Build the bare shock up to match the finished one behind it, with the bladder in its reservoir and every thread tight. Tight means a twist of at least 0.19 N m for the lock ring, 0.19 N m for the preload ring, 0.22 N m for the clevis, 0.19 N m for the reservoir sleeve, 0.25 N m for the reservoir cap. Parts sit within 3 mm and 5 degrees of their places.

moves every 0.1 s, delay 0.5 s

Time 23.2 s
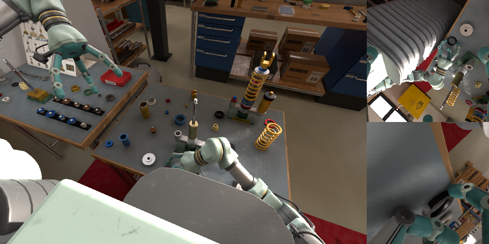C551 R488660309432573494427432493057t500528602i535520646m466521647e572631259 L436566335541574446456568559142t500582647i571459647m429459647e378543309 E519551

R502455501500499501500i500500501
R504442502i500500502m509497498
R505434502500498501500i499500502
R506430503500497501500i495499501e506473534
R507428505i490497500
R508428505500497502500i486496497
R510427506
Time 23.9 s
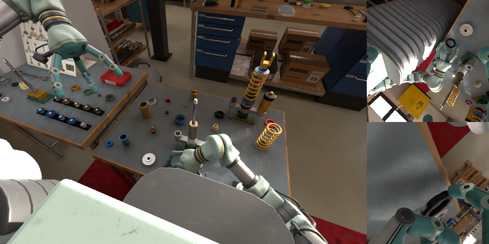C551 R488651309432573494427432493055t500528602i536520647m467515646e574627263 L436566335541574446456568559142t500582647i571459647m429459647e378543308 E519551

R513428509500498502500
R516428512i498500499
R519430514500498501500i498501498
R521432516500498501500i497502498
R523436519499498501500i495502498
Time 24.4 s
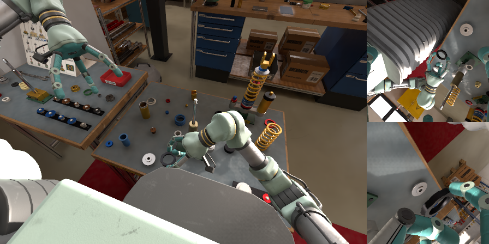C551 R490627311431572492428431491054t500528602i537520648m468513646e576619274 L436566335541574446456568559142t500582647i571459647m429459647e378543308 E519551

R525441524499498502500i491500498e509452525
R529445530i488498498e510451522
R532451536500498502500
R532464540
R529480542
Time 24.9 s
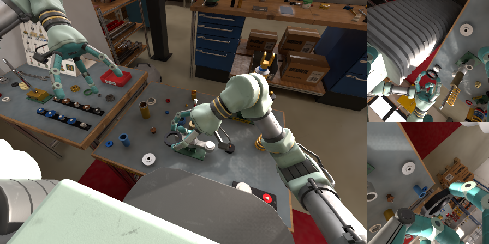C551 R497597316430571490430430490055t500528602i538521646m468513646e580599289 L436566335541574446456568559142t500582647i571459647m429459647e378543308 E519551

R523496535
R516507526
R510509514
hold
hold
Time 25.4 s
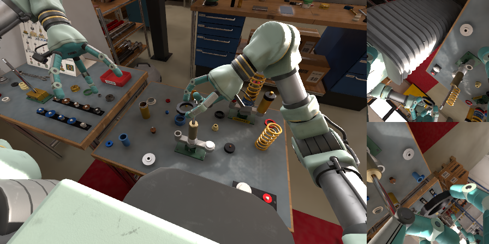C551 R507578328429570488431428489055t500528602i535522646m467513646e584584295 L436566335541574446456568559142t500582647i571459647m429459647e378543308 E519551

hold
hold
hold
R501506500501500502500
R501513500502500503500
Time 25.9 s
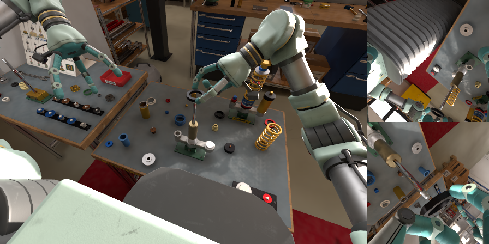C551 R513578338429569488432428488055t500528602i535522646m467513646e586578296 L436566335541574446456568559142t500582647i571459647m429459647e378543308 E519551

R501523500
R501532499501500502500
R500538499
R500541499
R500541499e496524491
R500541499
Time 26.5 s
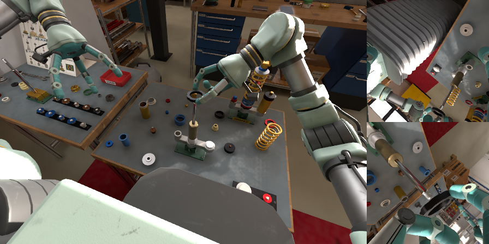C551 R513580338428568489433427488055t500528602i535522646m467513646e587581295 L436566335541574446456568559142t500582647i571459647m429459647e378543308 E519551

R501541499
R501540498
R501535498
R500528498
R500518499
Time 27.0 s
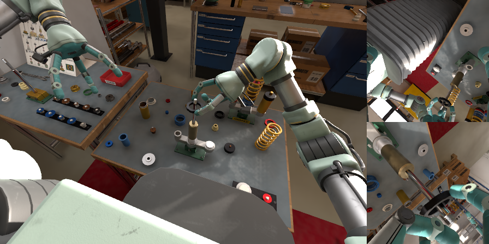C551 R513593339427568489434426487055t500528602i535522646m467513646e587588292 L436566335541574446456568559142t500582647i571459647m429459647e378543308 E519551

hold
hold
hold
hold
hold
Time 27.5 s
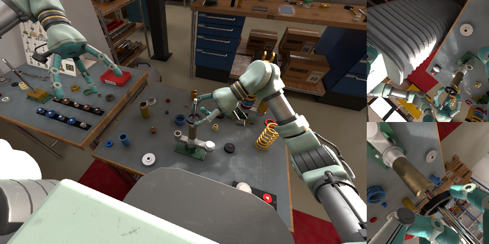C551 R513607339427568489434426487055t500528602i535522646m467513646e586597288 L436566335541574446456568559142t500582647i571459647m429459647e378543308 E519551

R500501498501500500500
R500503497502500500500
R499505497
R499506497502500501500
R499507497
R500508497
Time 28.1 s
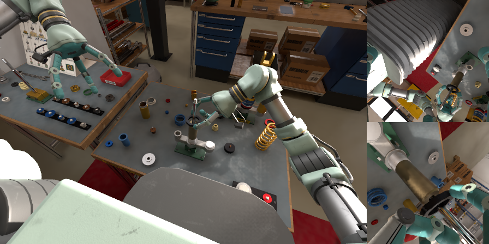C551 R513609339427568489434426487055t500528602i535522646m467513646e586598287 L436566335541574446456568559142t500582647i571459647m429459647e378543308 E519551

R500507498
R500507499
R500506499
R500506499
R501505499
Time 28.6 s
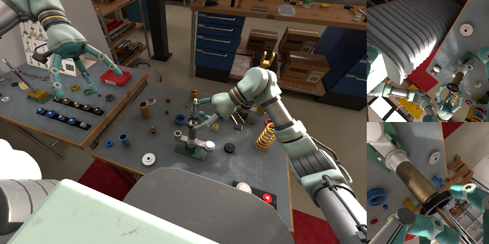C551 R513611338427567490434426486055t500528602i535522646m467513646e586599286 L436566335541574446456568559142t500582647i571459647m429459647e378543308 E519551

R501504499
R501503499
Ri503497501
Ri506494503
R500500499i507492502
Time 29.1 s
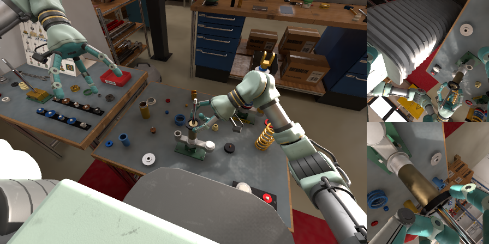C551 R513613338427567490434426486055t500528602i535522646m467513646e586601285 L436566335541574446456568559142t500582647i571459647m429459647e378543308 E519551

R500500498i504494502
Ri499501500
Ri496504499
Ri496505499
Ri507508499m488508502
